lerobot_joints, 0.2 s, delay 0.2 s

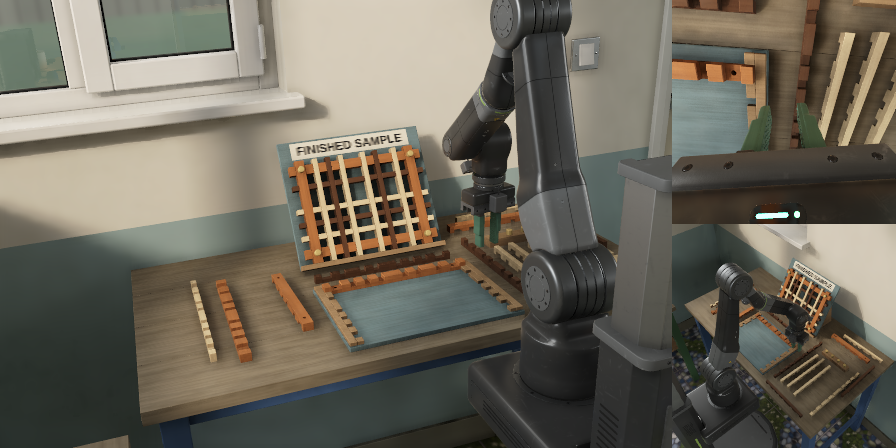R joints 1 27 103 1 50 -10, 457 -69 880, 0 1 -100, 16 -99 -1, 28. Torso joints 389. Base. Camera -788 622 1481, 90 -25 -36, -29 -95 -6
{"j1.pos": 0.8, "j2.pos": 27.4, "j3.pos": 102.5, "j4.pos": 0.7, "j5.pos": 50.0, "j6.pos": -10.4, "grip.pos": 26, "t1.pos": 389.2, "forward.pos": 0.0, "left.pos": 0.0, "turn_left.pos": 0.0}

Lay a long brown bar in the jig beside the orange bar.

{"j1.pos": 4.0, "j2.pos": 27.7, "j3.pos": 102.3, "j4.pos": 0.0, "j5.pos": 50.2, "j6.pos": -3.8, "grip.pos": 26, "t1.pos": 389.2, "forward.pos": -0.2, "left.pos": 0.0, "turn_left.pos": 0.0}
